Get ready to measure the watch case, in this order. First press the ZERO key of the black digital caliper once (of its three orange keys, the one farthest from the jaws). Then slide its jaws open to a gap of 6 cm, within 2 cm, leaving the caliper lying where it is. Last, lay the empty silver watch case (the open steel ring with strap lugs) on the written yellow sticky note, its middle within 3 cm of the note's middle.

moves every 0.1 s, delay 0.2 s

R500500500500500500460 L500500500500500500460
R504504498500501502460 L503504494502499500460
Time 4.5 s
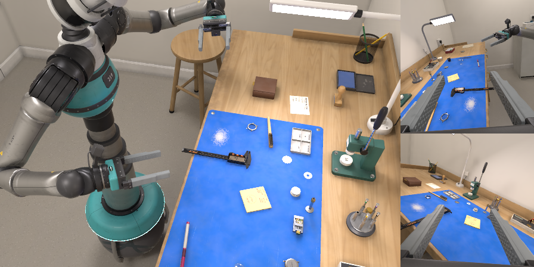C548 R474697402594509534535478409080e359713407 L510684510494513401401511507080e451699580

R511511494501503505460 L507511486504497501460
R521520491502506508466 L512519474508494503460
R530528489502509511500 L517526464511492504460
R536531492502510513500 L519530460513491504460
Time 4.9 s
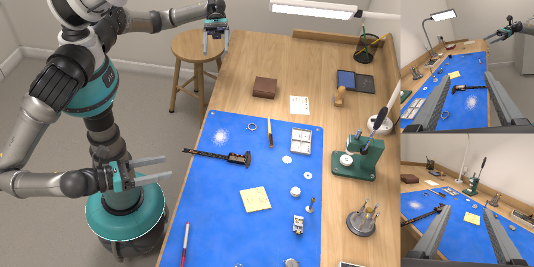C548 R478700400594513531533481407052e360712404 L512687506497518402401509504055e451699579

R539530497502510513500e536509480 L520531458513491504460
R540524505502510513500e549523493 L520531458513491504500
R540515512502510514500 L520531459513490504500
R539506520502510514500 L520531459513490504500
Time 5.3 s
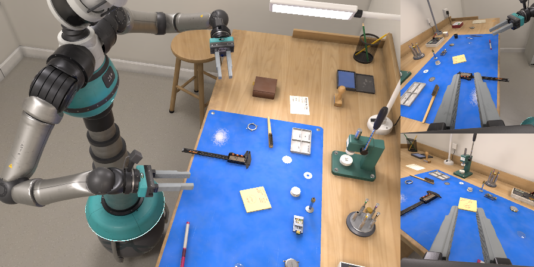C548 R494713398593530518523489403032e370712393 L520700488507536407400503494019e458698576

R536499527502510513500 L520531459513490504500
R529500534502511513500 L520531459514490504500
R522505538502511513500 L520531459514490504500e527507457
R513508539502510512500e550505523 L518529461513491504500
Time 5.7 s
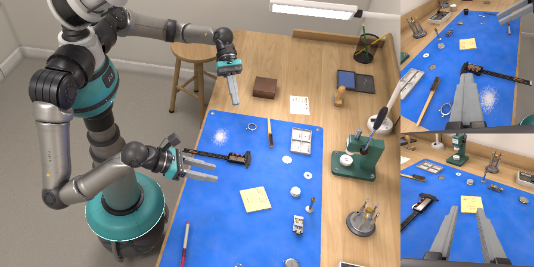C548 R510716408587548506509496401032e398723395 L528714470516555418402500480000e470700565

R504509537502508512500e539486492 L517526464512491504500
R498511534502508512500e536470470 L515523468511492504500
R493516530502509513500e537470477 L514523469510493503500
R494519531503510513500e538481498 L513521473509493502500
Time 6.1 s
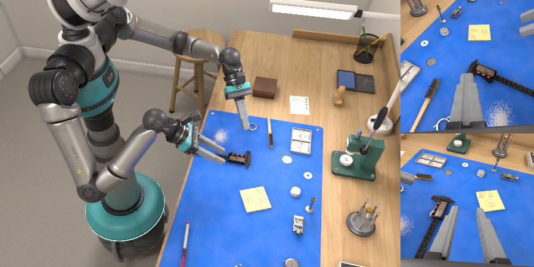C548 R515719425577564496495499400032e421723400 L536726453522570432405499468000e480702547

R506521532503509513500e541488516 L509516480507495502500
R519522531502507511500e541487521 L506511487505497502500
R523521526502505508500e533484516 L503506494
R520519520501503505500e525485510
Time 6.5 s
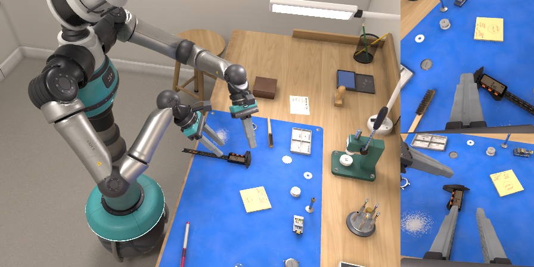C548 R516727439563577488481500402032e438714399 L541734443524578443408500461000e485700531

R514515514501501503500e517488505
R509511510e510491502
R505505504501500500500e504495500
Re501498500
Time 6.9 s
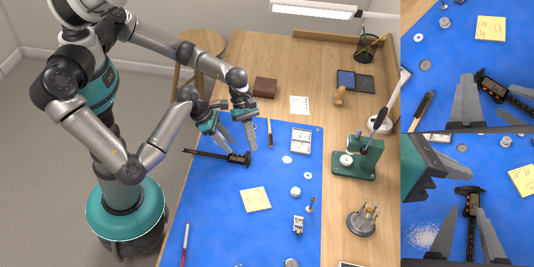C548 R524735446556581486477499403032e450708404 L541735442524579444408500460000e486700528

hold
hold
R500500500500500500468
R501501499
R502502498e502495495
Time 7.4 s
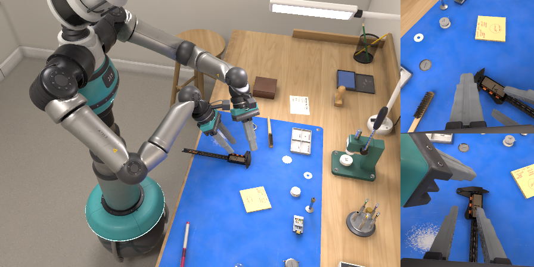C548 R524736447557581486477500403032e451706404 L541735442524579444408500460000e486700528

R503503496e502492493
R503503496e502493494
R502503497e501495495
R502503497e501495495
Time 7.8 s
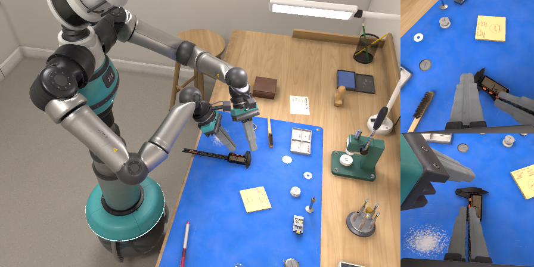C548 R525736446557581486476500403000e451705402 L541735442524579444408500460000e486700528

R502503498e501494495
R501504499e501495496
R500504500
R500503500
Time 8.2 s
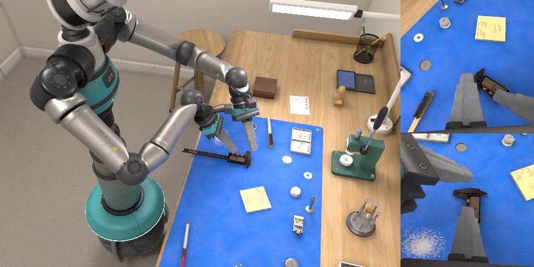C548 R526738445557581486476500403000e452702400 L541735442524579444408500460000e486700528

R500502500
R500502500
hold
R500501500
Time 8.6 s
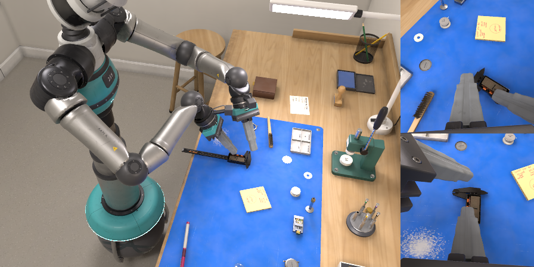C548 R526739445557581486477500403000e452702400 L541735442524579444408500460000e486700528

R500501500
R500502500
hold
hold
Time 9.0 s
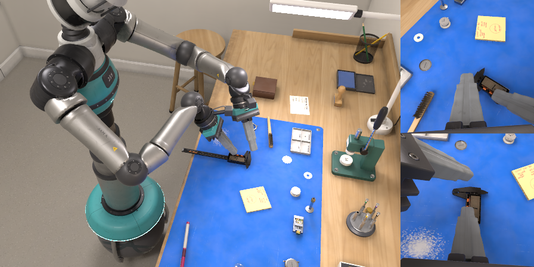C548 R526740445557581486476500403000e452702400 L541735442524579444408500460000e486700528

R500501501
hold
R499502500
hold
R500501500
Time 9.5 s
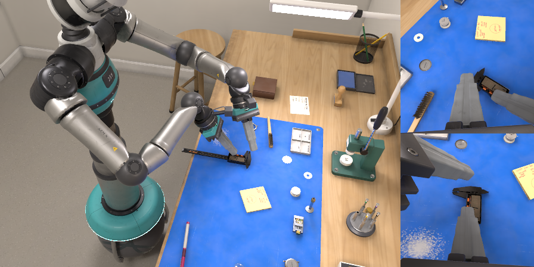C548 R526740445556581486476500403000e452702400 L541735442524579444408500460000e486700528

R500502500
hold
R500500500
hold
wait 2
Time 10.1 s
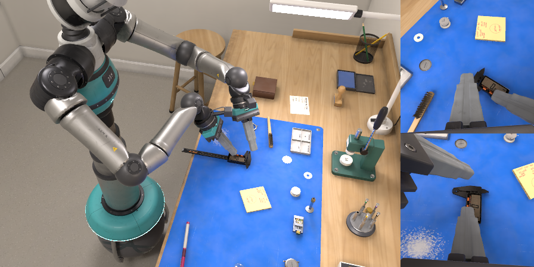C548 R526741445557581486476500403000e452702400 L541735442524579444408500460000e486700528

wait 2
R500500500
R500497500
R500494500500500500540
R499494498500500500540
R497497496500500500540
R496499496500500500540 L499502499
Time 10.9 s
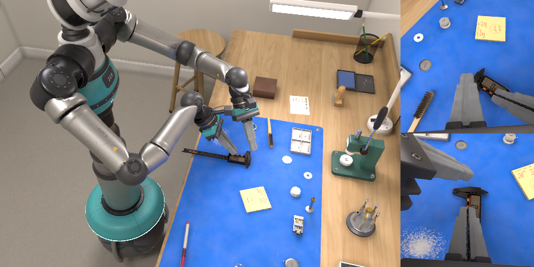C548 R526739445556581486477500403007e452702400 L541735442524579444408500460000e486700528

R496500497500500500532 L499503497
R498501498 L498505495
R500503499 L497507494
R500506500 L497508495
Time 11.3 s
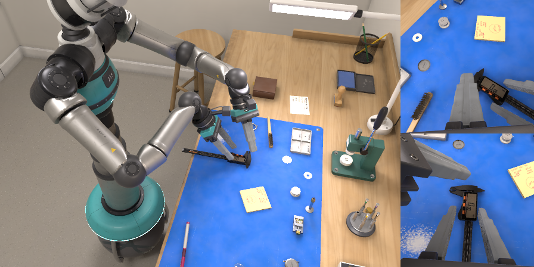C548 R524739443556581486477500403043e451702398 L541736441524579444408500460000e486700528

R500509500 L497507495
R500509500 L497507495
R500508500500500500481 L498506495
L499504497
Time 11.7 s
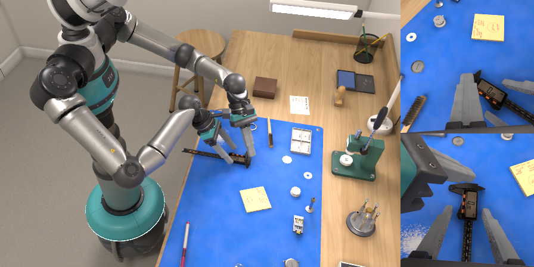C548 R524741443556581486477500403052e450703398 L539739439524579444408500460000e485702526

R500502500 L499502498
hold
hold
hold
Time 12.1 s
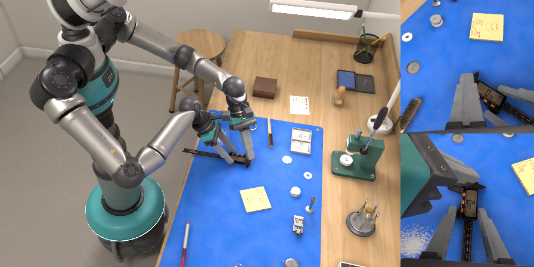C548 R524743443557581486477500403038e450703398 L539741438524579444408500460000e484702525

R500500500500500500495
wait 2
L501501500500499500500
L501503500
L500505500
L500505500
L500504500
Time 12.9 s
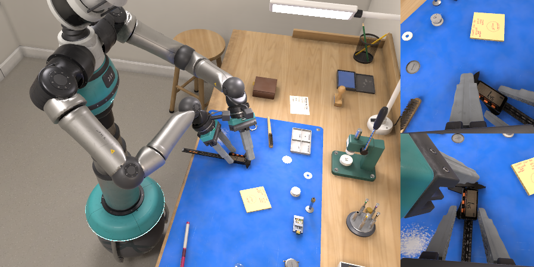C548 R524743443557581486477500403037e450703398 L539741438525579444409500459000e484703525

L500503500
L500503500
L499504500
L499504500
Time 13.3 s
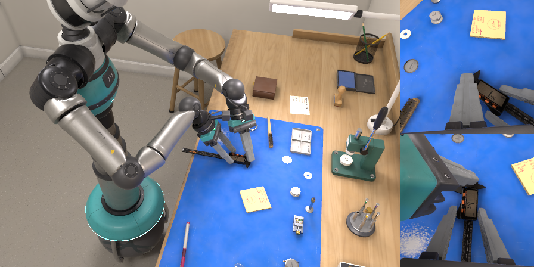C548 R524743443557581486477500403037e450703398 L539743438525579444409500459000e484703525

L500500500
L500500500500500500500
hold
hold
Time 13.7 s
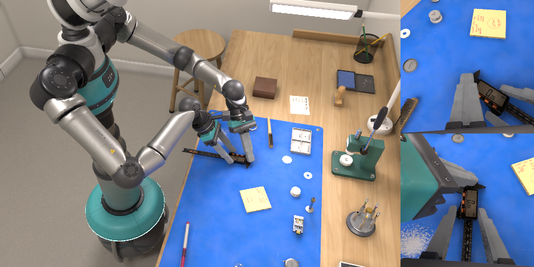C548 R524743443557581486477500403037e450703398 L539744438525579444409500459000e484703525

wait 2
L500501500
L500503500
R497500501
R493500502
R486500503
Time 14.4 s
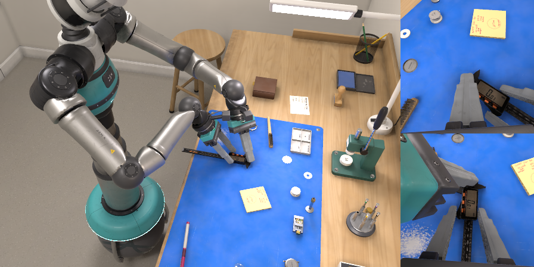C548 R524743443557581486477500403037e450703398 L539744438525579444409500459000e484704525

R481500505e496499494 L499503501
R480501505e498494492 L500503501
R480501505e498496493
R481501504
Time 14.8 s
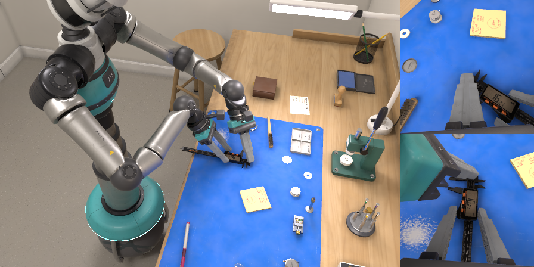C548 R519743444557581486476500403037e448704397 L539744438525579444409500459000e484704525

R484501504e498499496 L500502500
R488501503e501495496
R493501502e502494497
R496501501
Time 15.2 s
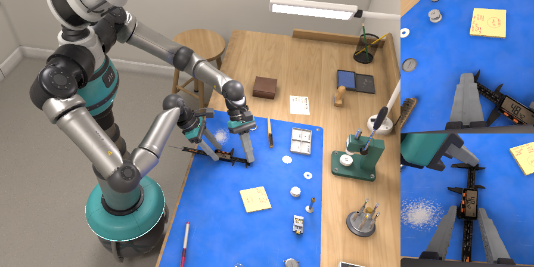C548 R512743446557581486477500403037e447703395 L539744438525579444409500459000e483704525

R498501500
hold
hold
R500501500500500501515 L500491500
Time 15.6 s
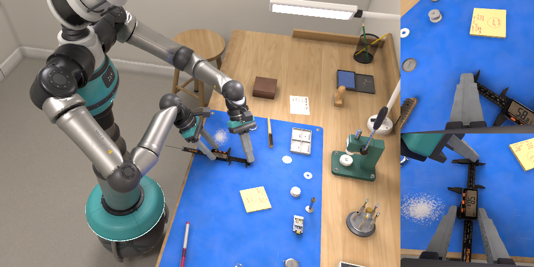C548 R510743447557581486476500403037e448701394 L539744438525579444409500459000e483704525

R500499500 L500479502
R501490500 L502469514
R502479502500499499500e508487497 L503467527500500500540
R510473509500494499500e514482499 L505472539500500500540
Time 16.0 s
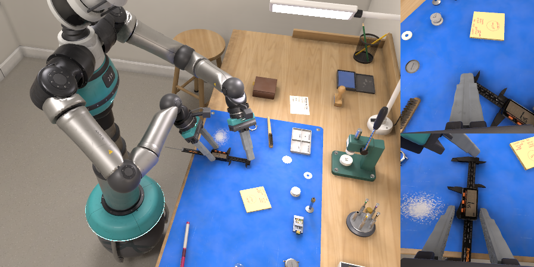C548 R510743447556582486476499403048e448701394 L539740438525579444409500459000e484702526

R518472515500490499500 L505480545500500500540
R524480521500486499500 L505484548500500500540
R526489525501484499500 L505484548500500500540
R526495525501483499500 L505485547500501500540
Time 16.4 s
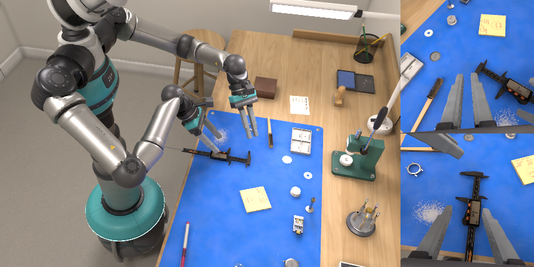C548 R514733450558581491485500401052e453695394 L541728454526579444409500459017e485698539

R526498525500483499500 L505485547500501500540
R526501525500484498500 L505485547500500501536
R525505525501484498500 L505485547
R524509525501483498500 L505486541500500500500
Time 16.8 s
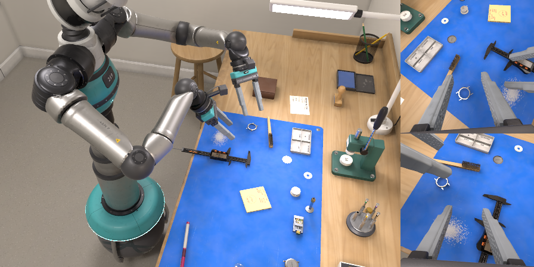C548 R525729461559580506510500400052e458692399 L543721475526579444409501459053e482694554

R524510525500483498500 L504488534
R522510522500486499500 L503492526
R519509518501488499500 L502495518
R513506512501491499500 L501498508
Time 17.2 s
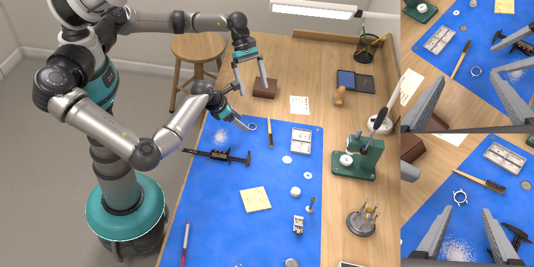C548 R536733472558579521534500406052e462691405 L545715493526578444409500459080e478689564

R508504508500494499500
R504502505
hold
hold
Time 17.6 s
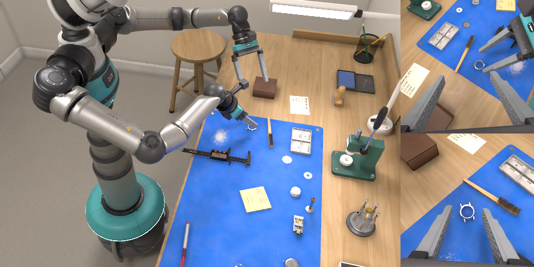C548 R542735479555578530547501412052e465690410 L545714498525579444409500459080e476688566

hold
hold
R501503499
R503506499
R504510500500499500500
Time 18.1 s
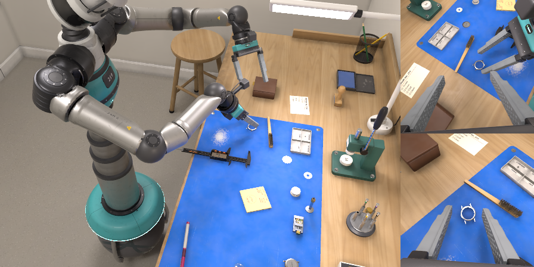C548 R543736479555578530547500412052e465691410 L546714498525579444409500459080e476688566

R504512501
R503513500
R502510500500500499500
R501508500
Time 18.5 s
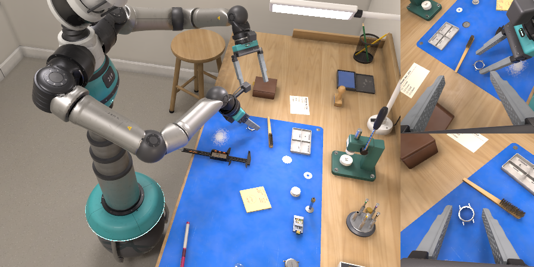C548 R544740479555578530548500412052e465692412 L545714497525579444409500459080e476688566

R500505500
hold
R500501500
R500500500500500500476
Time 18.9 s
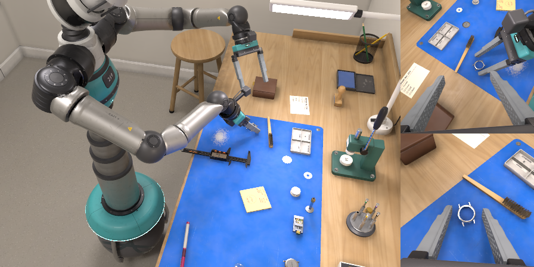C548 R545743479556577530548500412052e464694412 L545714497525579444409500459080e476688566

R500500500
hold
hold
hold
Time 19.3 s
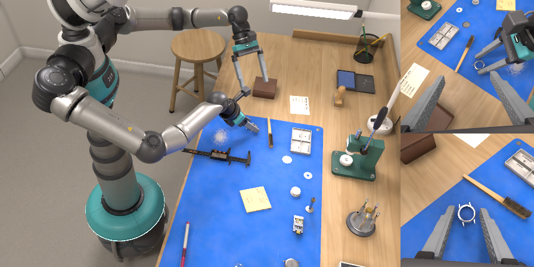C548 R545743479556577530548500412039e464694412 L545714497525579444409500459080e476688566

hold
R500500500500500500493
R500498500
R500495500500500500504
R500490500
R500486500
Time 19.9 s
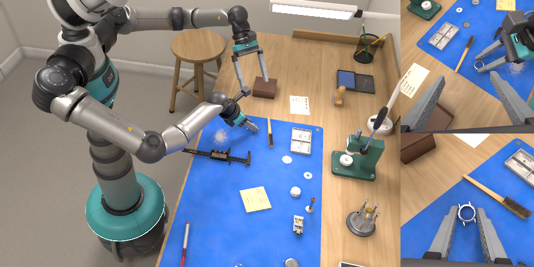C548 R545743479556577530548500412033e464694412 L545714497525579444409500459080e476688566

R500485500
R500487500
R500492501
hold
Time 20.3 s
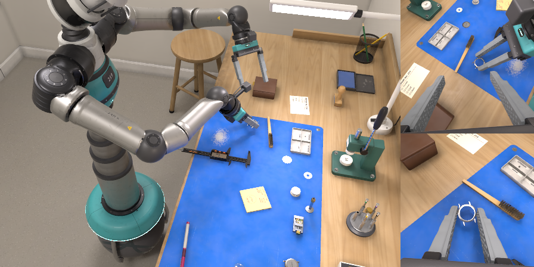C548 R545738479556577530548500412033e465691411 L545714497525579444409500459080e476688566

hold
hold
R499499489500503500500
R498498476500507500500
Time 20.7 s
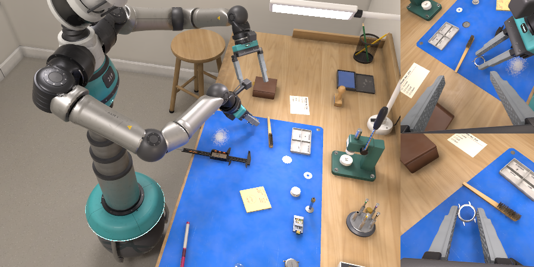C548 R545736479556577530548500412033e465690411 L545714497525579444409500459080e476688566

R496497463500510500500
R495496454500513500500e487496472
R495496449500514501500
R495496449500514501500
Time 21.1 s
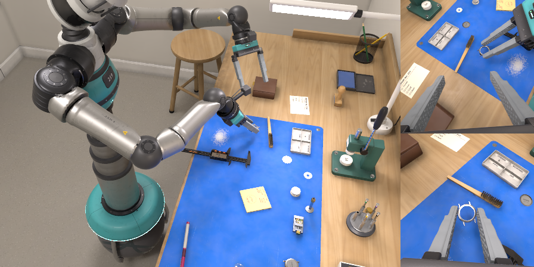C548 R543735467559577524537500407033e462691405 L546714497525579444409500459080e476688566

R494496449500514500500
R494496450500514500500
R495495449500514500500
R494496449500514500500
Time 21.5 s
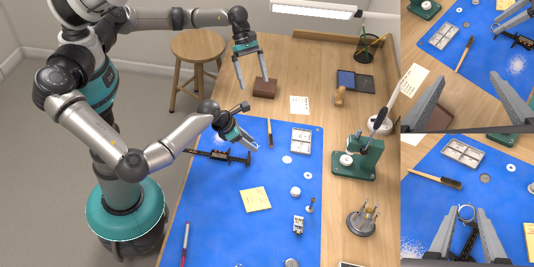C548 R541733444562577511517500401033e455689393 L545714497525579444409500459080e476688566

R494496449500514500500
R494496449499514500500
R495498449499514500500
R495502452500513500500e487494487
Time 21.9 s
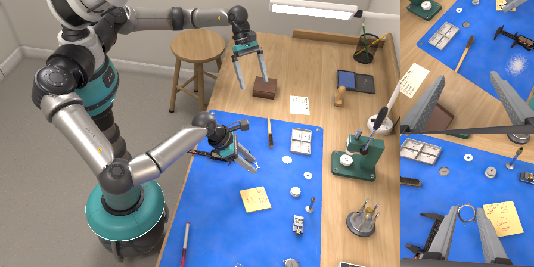C548 R539731422563578497495500400033e447688384 L545714497525579444409500459080e476688566

R499512465500510500500
R503521479500506500500
R504522491
R503517497
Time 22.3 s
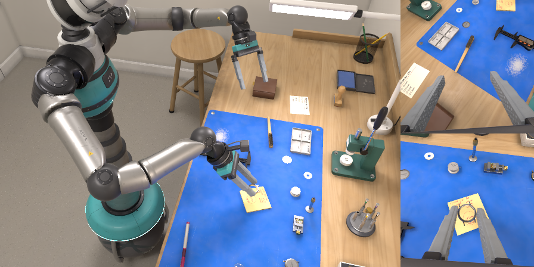C548 R537734404562578487479500402033e442687379 L545714497525579444409500459080e476688566

R502511500
R500507500
R500505500
R500503500500500500517
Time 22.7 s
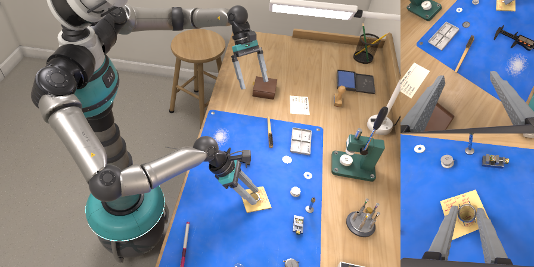C548 R539741403561578486477500403033e442690380 L545714497525579444409500459080e476688566

hold
hold
hold
R500498500500500500530
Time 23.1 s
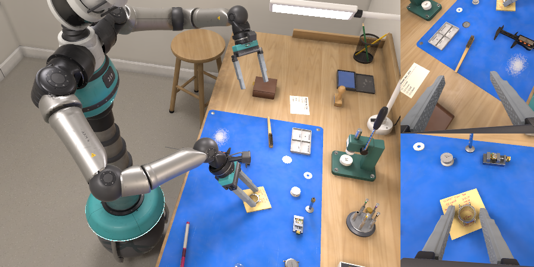C548 R539742403561578486478500403048e442690381 L546714497525579444409500459080e476688566

R500490500
R499481500
R494470501
R488463503
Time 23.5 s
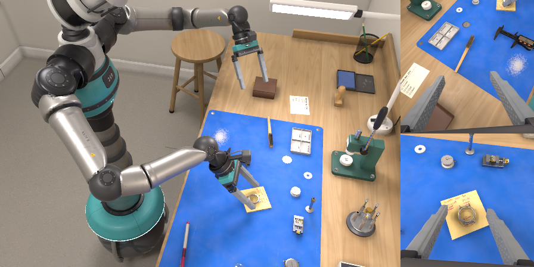C548 R539739403562577486478500403073e442689380 L546714497525579444409500459080e476688566

R483461504
R480463505
R481467505
R484473504
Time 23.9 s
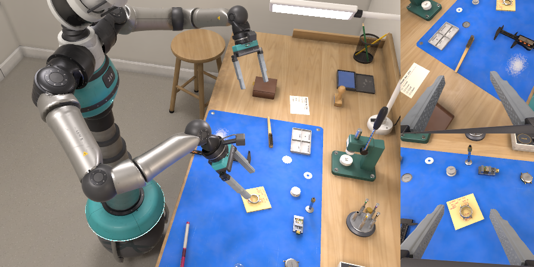C548 R533723404562577486478500403080e439684377 L545714497525579444409500459080e476688566

R488481503
R492487502
R496494501
hold
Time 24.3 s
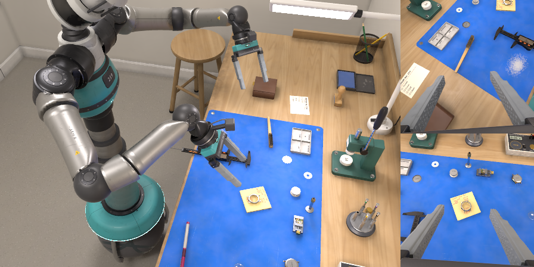C548 R526712406562577486478500402080e437679374 L545714497525579444409500459080e476688566

hold
hold
hold
hold
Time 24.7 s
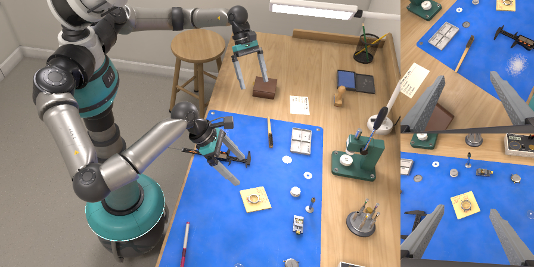C548 R525711406561578486478500402080e437679373 L545714497525579444409500459080e476688566

hold
hold
hold
hold
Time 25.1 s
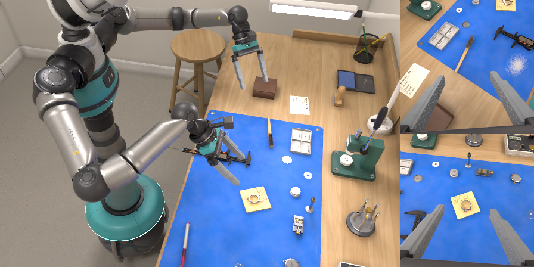C548 R526711406561578486478500402080e437679373 L545714497525579444409500459080e476688566

done
